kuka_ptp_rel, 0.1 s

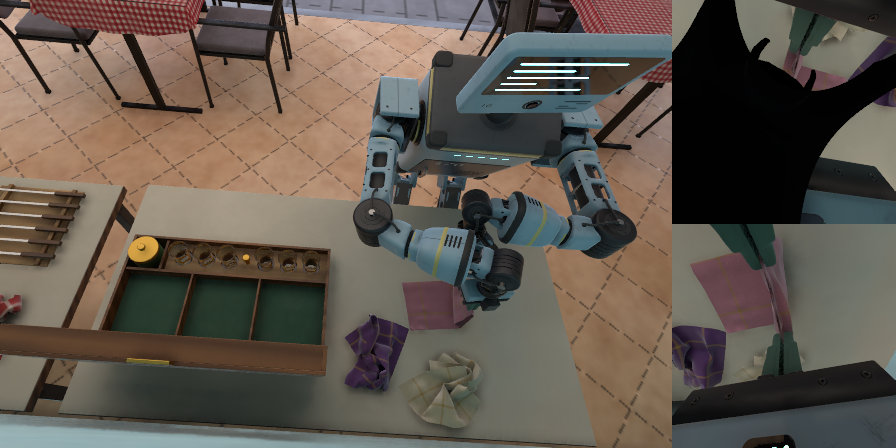R joints 113 13 -75 84 80 -99 -119, 544 -15 132, 6 5 -100, -15 99 4, 2. L joints 122 6 -90 110 67 -102 110, 448 -29 128, 45 10 -89, 15 -99 -4, 2. Torso joints 371. Base. Camera 847 -414 1022, -50 3 -86, -5 100 6

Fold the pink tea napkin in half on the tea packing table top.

R: PTP_REL {A1 -0.56, A2 1.33, A3 0.37, A4 0.90, A5 0.04, A6 0.68, A7 -0.44}
R: GRIP(4.9)
L: PTP_REL {A1 1.14, A2 -1.31, A3 -1.48, A4 -1.47, A5 0.74, A6 1.32, A7 0.38}
L: GRIP(0.0)
